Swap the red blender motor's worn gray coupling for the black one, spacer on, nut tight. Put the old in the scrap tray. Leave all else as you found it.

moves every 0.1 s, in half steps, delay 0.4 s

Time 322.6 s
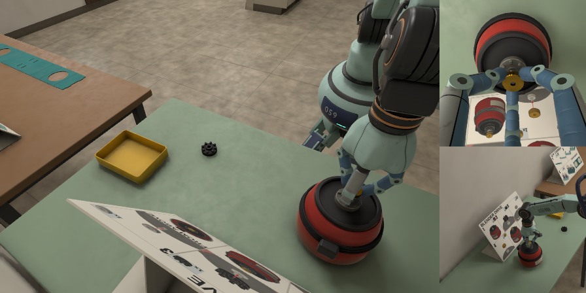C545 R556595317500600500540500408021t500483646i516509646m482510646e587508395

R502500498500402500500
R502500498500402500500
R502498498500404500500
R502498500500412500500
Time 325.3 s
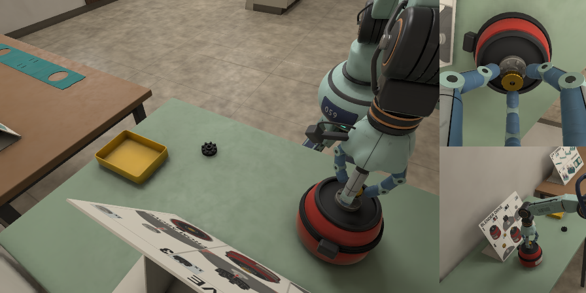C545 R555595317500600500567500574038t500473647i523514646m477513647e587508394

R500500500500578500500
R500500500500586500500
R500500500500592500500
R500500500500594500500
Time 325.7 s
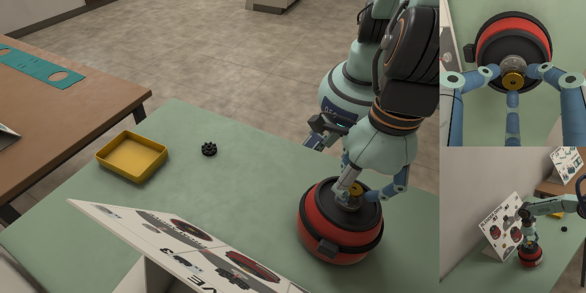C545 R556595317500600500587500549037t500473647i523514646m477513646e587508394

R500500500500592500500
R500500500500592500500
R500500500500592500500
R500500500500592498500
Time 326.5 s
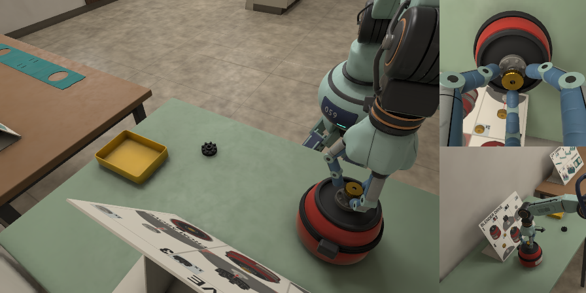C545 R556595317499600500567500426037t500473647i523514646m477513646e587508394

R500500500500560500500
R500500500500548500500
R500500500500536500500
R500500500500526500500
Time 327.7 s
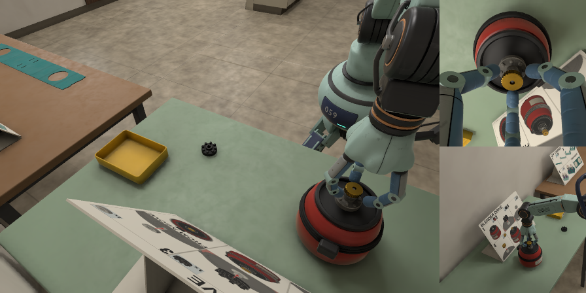C545 R556595317500600500462500407037t500473647i523514646m477513646e587508394

R498500500500556500500
R500500500500566500500
R502500500500578500500
R500500500500588500500
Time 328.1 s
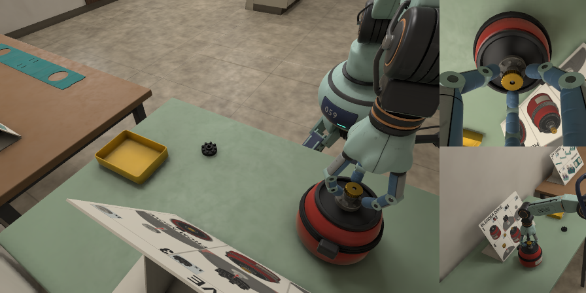C545 R556595317500600500449500414037t500473647i523514646m477513646e587508394

R500500500500592500500
R500500500500592500500
R500500500500592500500
R500500500500590500500
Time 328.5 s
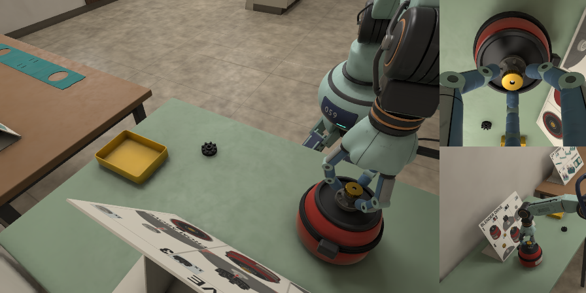C545 R556595317500600500414500449037t500473647i523514646m477513646e587508394

R500500500498592500500
R500500500498592500500
R500498500500594500500
R500500500500590500500
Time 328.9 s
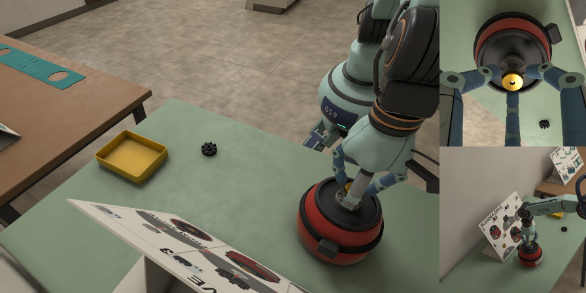C545 R556595317500600501401500516037t500473647i523514646m477513646e587508394

R500502500500582500500
R500500500500572500500
R500500500500560500500
R500500500500550500500
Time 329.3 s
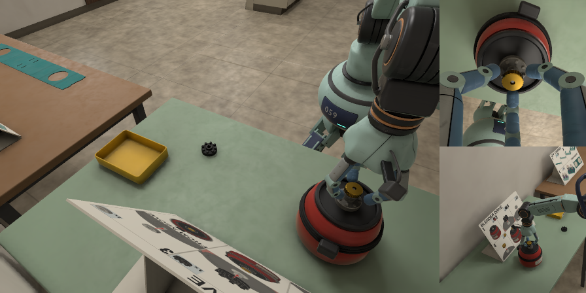C545 R556595317500600500436500577037t500473647i523514646m477513646e587508394

R500500500500538500500
R500500500500526500500
R500500500500512500500
hold
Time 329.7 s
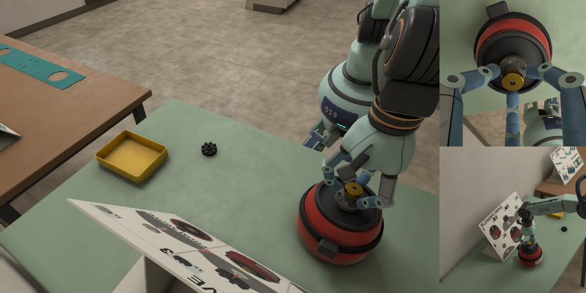C545 R556595317500600500486500599037t500473647i523514646m477513646e587508394

hold
Rt500505500i497497500m504498500
hold
Rt500505500i496498500m504498500
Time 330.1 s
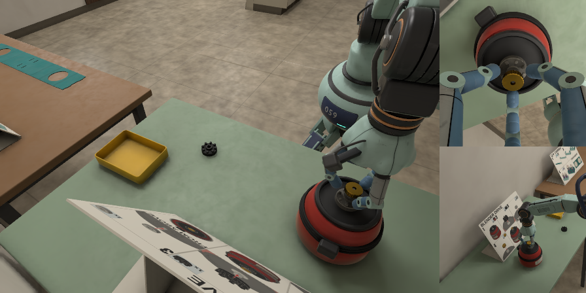C545 R556595317500600500507500600037t500473647i523514646m477513646e587508394

Rt500505500i496498500m504498500
Rt500505500i496498500m504498500
Rt500505500i496498500m504497500
Rt500499500i496498500m500500499
R500500502t500504498i497498498m504497498
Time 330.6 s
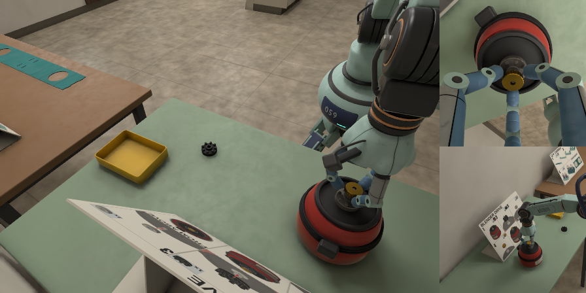C545 R556595317500600500507500600030t500478647i521512646m480511647e587508394

Rt500508496i492495496m510494495
Rt500510496i491495495m511494495
hold
Rm509494496
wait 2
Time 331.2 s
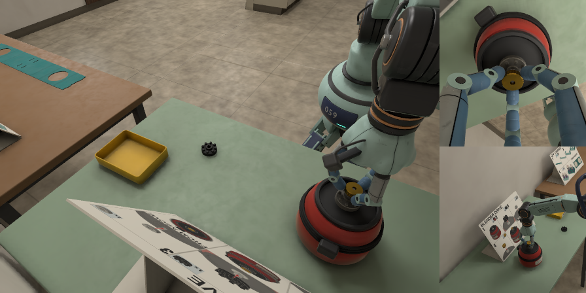C545 R556595317500600500506500600023t500481647i517510646m483510646e587508394

R500498500500490500500
R500498500500478500500
R500500500500466500500
R500500500500454500500
R500498502500442500500
R500498502500430500500
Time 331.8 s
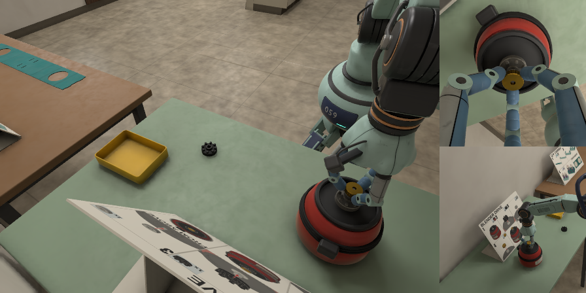C545 R556595317500600500501500600022t500481647i517510646m483510646e587508394

R500498500500416500500
R500498500500406500500t500509496i492493496m512495495
R500500502500404500500t500510496i490492495m513494494
R500500500500402500500t500511495i489491494m515494493
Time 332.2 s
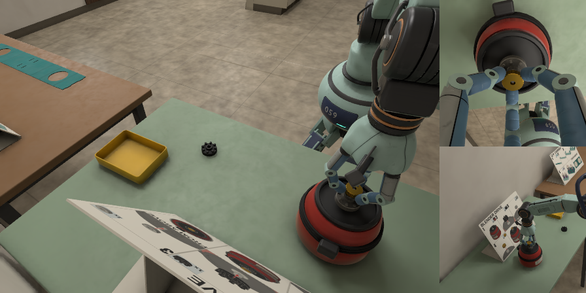C545 R556595317500600500463500593022t500481647i516510646m482509646e587508394

R500498500500400500500
R500498500500400500500
R500500500500400500500m514493493
R498500500500402500500
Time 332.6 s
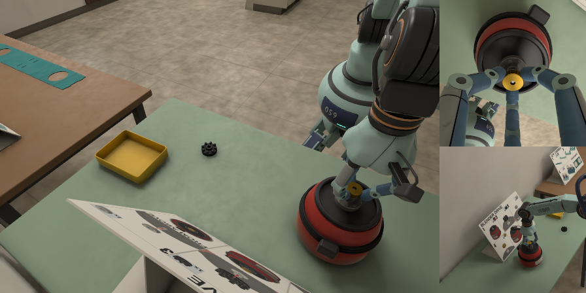C545 R556595317500600500412500547022t500481647i517510646m483509646e587508394

R498500500500400500500
R500498500500400500500
R500498500500400500500
R500500500500402500500
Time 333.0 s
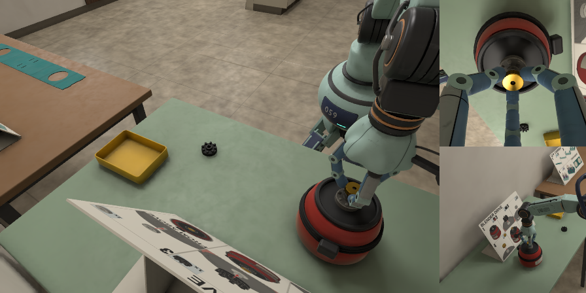C545 R556595317500600500404500473022t500481646i517510646m483510646e587508394

R500500500500402500500
R500498500500400500500
R500498500500400500500
R500500500500402500500
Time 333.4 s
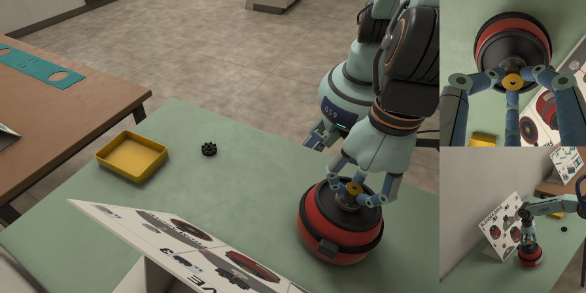C545 R556595317500600500448500415022t500481646i517509646m483509646e587508394

R500500500500400500500
R500498500500402500500
R500498500500402500500
R500498500500402500500
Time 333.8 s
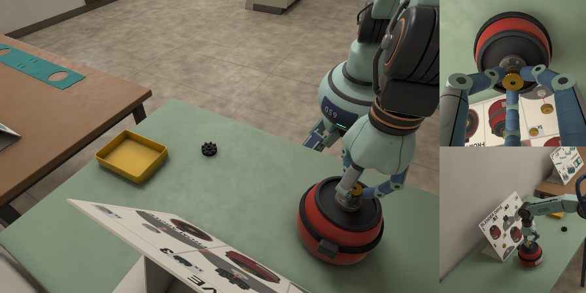C545 R556595317500600500521500402022t500481646i517510646m483509646e587508394

R500498500500400500500
R500498500500400500500
R500500500500402500500
R500500500500402500500
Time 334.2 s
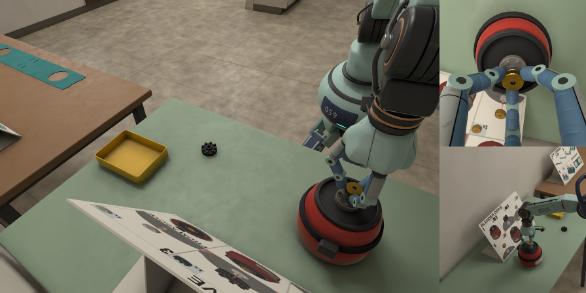C545 R556595317500600500582500443022t500481646i517510646m483509646e587508394

R500498500500412500500
R500498500500422500500
R500500500500434500500
R500500500500448500500
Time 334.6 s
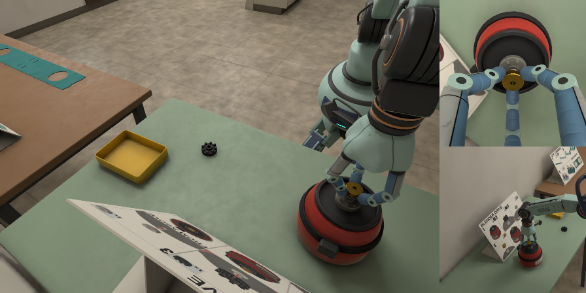C545 R555595317500600500599500515022t500481646i517510646m483510646e587508394

R500498500500460500500t500510496i491492495m511494495
R500498500500472500500t500508497i493494496m509496496
R500500500500486500500
hold
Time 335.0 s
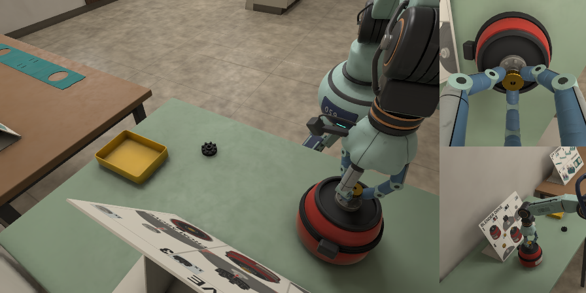C545 R556595317500600500577500564022t500481646i517510646m483510646e587508394

hold
Rt500506497i495495497m507496497
Rt500502499i498498499m502499499
Rt500499500i501501500m499501500
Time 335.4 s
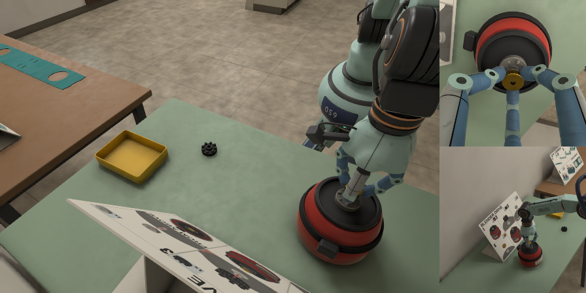C545 R556595317500600500564500577022t500481647i517510646m483510646e587508394

Rt500497500i503502500m497502500
Rt500495500i504502500m496502500
Rt500493500i506503500m495503500
Rt500495500i503502500m497502500
hold
R500500500500502500500
R500500500500512500500
